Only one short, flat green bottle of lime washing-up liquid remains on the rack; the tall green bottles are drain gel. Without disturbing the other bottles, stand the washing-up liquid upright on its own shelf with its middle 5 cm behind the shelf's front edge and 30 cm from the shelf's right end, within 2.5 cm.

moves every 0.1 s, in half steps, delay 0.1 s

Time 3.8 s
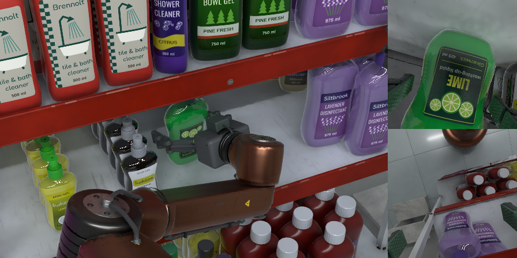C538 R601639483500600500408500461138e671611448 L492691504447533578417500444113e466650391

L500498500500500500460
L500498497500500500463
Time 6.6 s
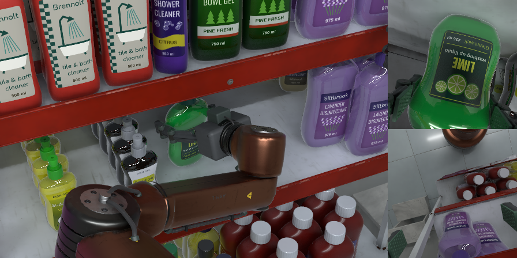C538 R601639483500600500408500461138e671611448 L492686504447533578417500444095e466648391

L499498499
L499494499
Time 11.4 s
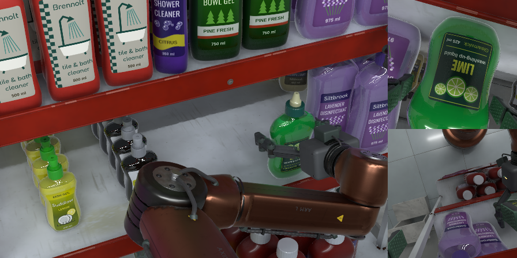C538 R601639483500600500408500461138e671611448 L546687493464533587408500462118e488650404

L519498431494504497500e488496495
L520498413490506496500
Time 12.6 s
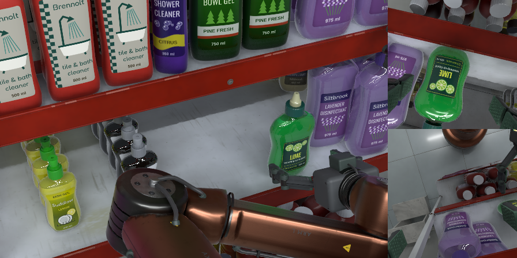C538 R601639483500600500408500461138e671611448 L551686468472543586405500469117e482650401

L499500499
hold
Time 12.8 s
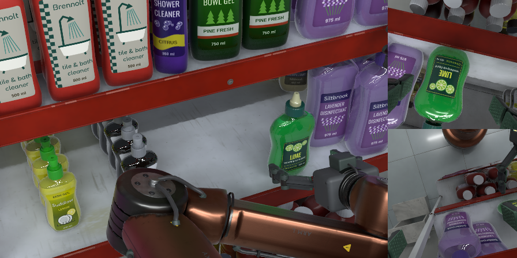C538 R601639483500600500408500461138e671611448 L551686468472543586405500469117e482650401

hold
hold
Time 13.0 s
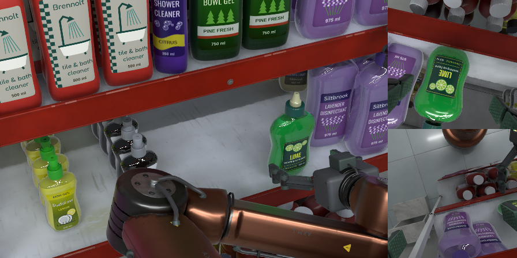C538 R601639483500600500408500461138e671611448 L551686468472543586405500469117e482650401

hold
hold
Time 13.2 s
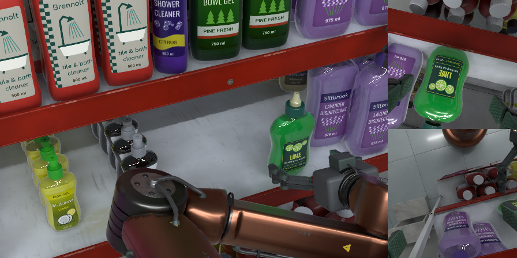C538 R601639483500600500408500461138e671611448 L551686468472543586405500469118e482650401

done
